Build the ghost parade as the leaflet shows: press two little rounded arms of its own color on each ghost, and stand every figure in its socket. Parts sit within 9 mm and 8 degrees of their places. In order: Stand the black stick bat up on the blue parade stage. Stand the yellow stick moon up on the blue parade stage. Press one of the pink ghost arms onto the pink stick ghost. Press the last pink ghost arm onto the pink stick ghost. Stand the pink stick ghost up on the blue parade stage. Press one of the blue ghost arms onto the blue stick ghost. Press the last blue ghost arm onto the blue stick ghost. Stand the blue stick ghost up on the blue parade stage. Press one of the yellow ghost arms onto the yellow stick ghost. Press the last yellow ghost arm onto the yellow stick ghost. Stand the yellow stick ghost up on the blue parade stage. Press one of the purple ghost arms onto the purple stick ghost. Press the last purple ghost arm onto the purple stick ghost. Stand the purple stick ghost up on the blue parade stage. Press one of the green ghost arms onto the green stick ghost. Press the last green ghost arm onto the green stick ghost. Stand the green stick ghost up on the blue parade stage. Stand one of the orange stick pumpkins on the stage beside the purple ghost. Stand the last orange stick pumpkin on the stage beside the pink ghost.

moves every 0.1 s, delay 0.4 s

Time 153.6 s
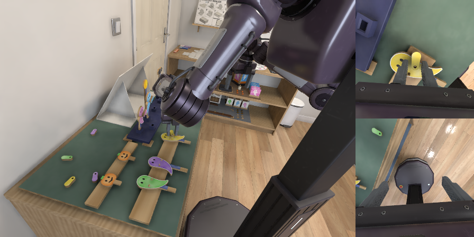C534 R583589457500600500594500533110e650565404 L507638416500600501598500521026e510551340

L477486467500506500500
L472488462500507500500
L469490461500507500500
L468492462500507500500
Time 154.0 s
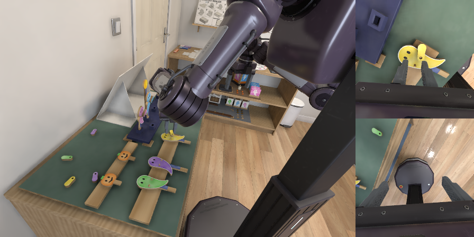C534 R583589458500600500594500533110e650565404 L504632411500600501598500518026e508549337

L467494463500508500500
L466495463500508500500e498478483
L465495464500507501500
L465495465500507501500
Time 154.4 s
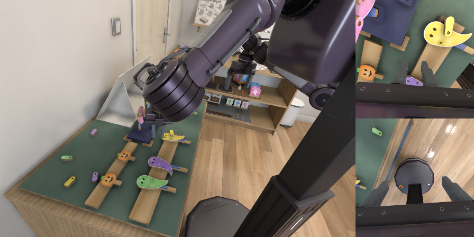C534 R583589457500600500594500533110e650565404 L490627395500600501600500508026e503537325

L463496465499507500500
L461497467500507500500
L460498469500507501500
L460499469499507501500
